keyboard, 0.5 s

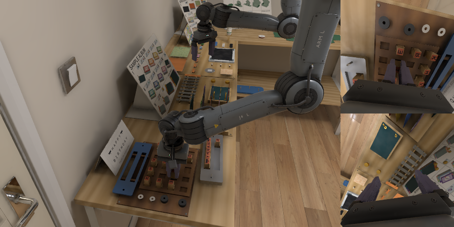R 150 526 1220, 0 100 0, -84 0 -55, 94. L -2 693 619, 0 100 0, -98 0 21, 15. Base. Camera 735, -1 58 81, 100 2 0

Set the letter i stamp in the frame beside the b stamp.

L> d16 r42 w14 x15
